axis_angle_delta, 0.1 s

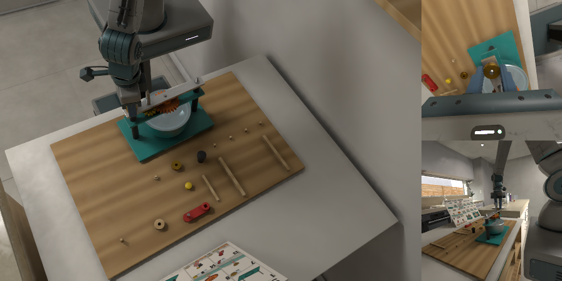R 406 -186 188, 0 0 -100, -97 25 0, 29. Base. Camera 927 -333 954, -38 33 -87, 50 86 11

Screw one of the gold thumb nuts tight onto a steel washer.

position: 0.0 0.0 0.0; rotation: 0.00 0.00 -1.00 1.5; gripper: 0.0
base: 0.0 0.0 0.0
